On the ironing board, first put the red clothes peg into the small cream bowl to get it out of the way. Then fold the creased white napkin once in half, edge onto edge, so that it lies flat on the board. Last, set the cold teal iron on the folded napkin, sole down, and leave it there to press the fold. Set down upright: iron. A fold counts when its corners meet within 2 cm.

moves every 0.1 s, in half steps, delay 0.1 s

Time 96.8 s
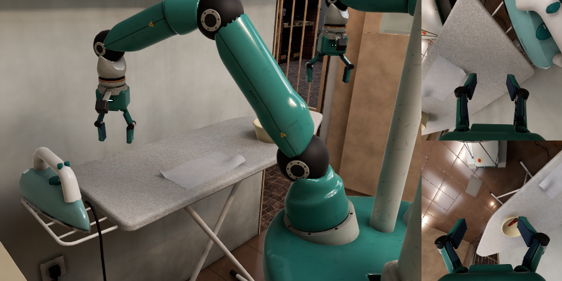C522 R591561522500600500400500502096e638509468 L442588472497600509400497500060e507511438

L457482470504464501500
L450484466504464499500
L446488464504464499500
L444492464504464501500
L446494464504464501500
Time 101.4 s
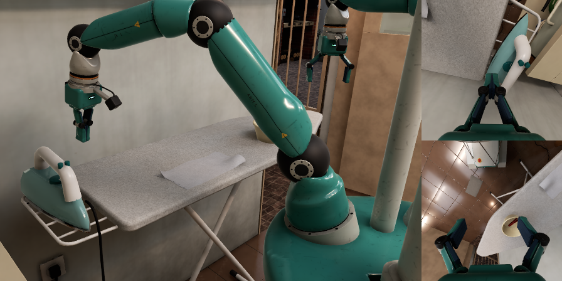C522 R591561522500600500400500502096e638509468 L426584463485598509448500415000e503514437

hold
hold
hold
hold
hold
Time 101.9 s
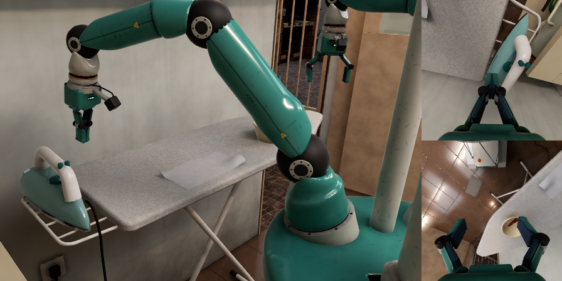C522 R591561522500600500400500502096e638509468 L426585463485598509447500415000e502514437

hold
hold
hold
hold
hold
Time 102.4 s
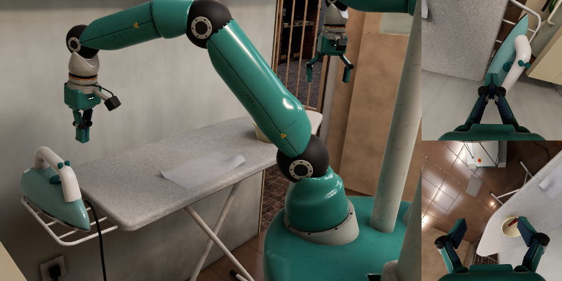C522 R591561522500600500400500502096e638509468 L426584463485598509447500415000e502514437

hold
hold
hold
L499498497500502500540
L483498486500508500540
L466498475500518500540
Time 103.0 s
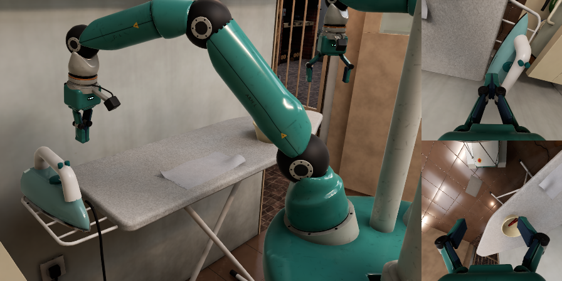C522 R591561522500600500400500502096e638509468 L425584462485598510445500416000e501515437

L454500465500524500540
L451502462500526500540
L456500465500524500539
L467498473500520500500
L481498486
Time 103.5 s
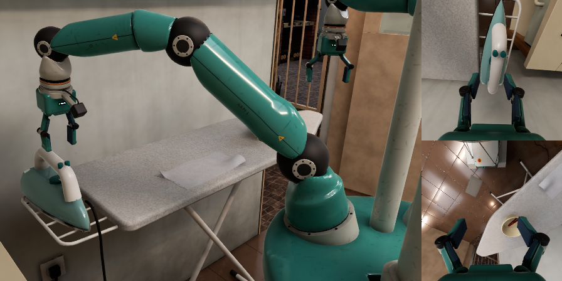C522 R591561522500600500400500502096e639509468 L413585454488599513428500430061e491525435

L493498496499502502500
hold
hold
L496528505
L491558510
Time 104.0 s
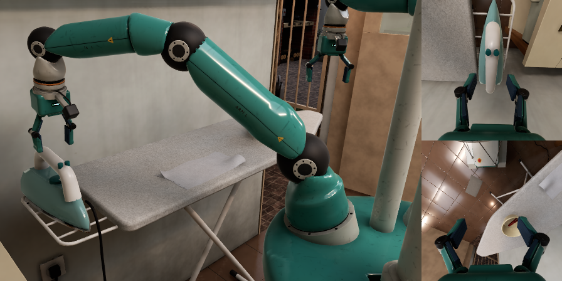C522 R591561521500600500400500502096e638509468 L412587453488598513428500431060e490526436

L490568512500502500500
L491560510500502500500
L494546506
L496532505
L497516503
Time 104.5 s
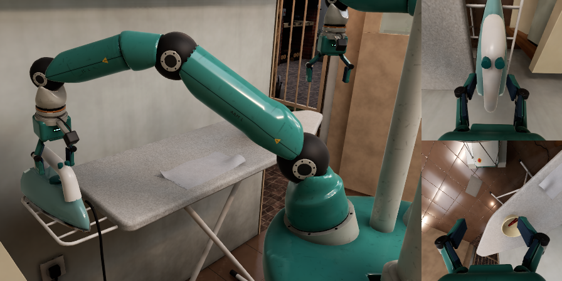C522 R591561522500600500400500502096e638509468 L410602456488599513427500432060e486531437

hold
L501498498
hold
L500498500500500500460
L500498500500500500460
